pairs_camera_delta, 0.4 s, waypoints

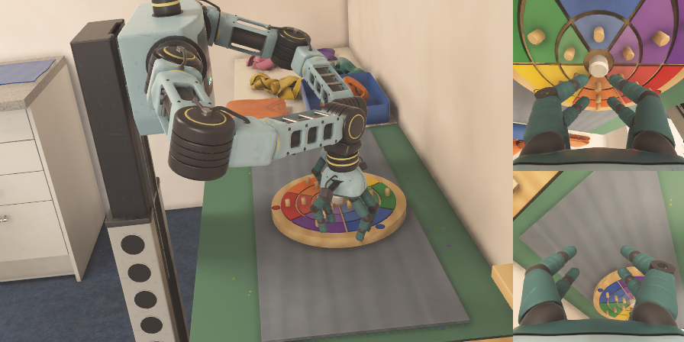R 176 108 1179, 10 89 45, -86 -15 49, 59, tips 19 -37 131, 19 38 131, -19 38 131, -19 -38 131. L 194 27 1513, -8 74 67, -84 31 -44, 26, tips 19 21 131, 19 -21 131, -19 -21 131, -19 21 131. Base. Camera 812, -10 -89 -45

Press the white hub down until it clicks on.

R: position x=+0 y=+0 z=+0 grip=+1 thumb thumb_x=+0 thumb_y=+0 thumb_z=+0 index index_x=+0 index_y=+1 index_z=+0 middle middle_x=+0 middle_y=+0 middle_z=+0 ring ring_x=+0 ring_y=+0 ring_z=+0 | L: position x=-2 y=-11 z=+5 rotation rx=-0.2 ry=+0.2 rz=-0.4 grip=+10 thumb thumb_x=+0 thumb_y=+9 thumb_z=+0 index index_x=+0 index_y=-9 index_z=+0 middle middle_x=+0 middle_y=-9 middle_z=+0 ring ring_x=+0 ring_y=+9 ring_z=+0 | base forward=+0 left=+0 turn_left=+0.0
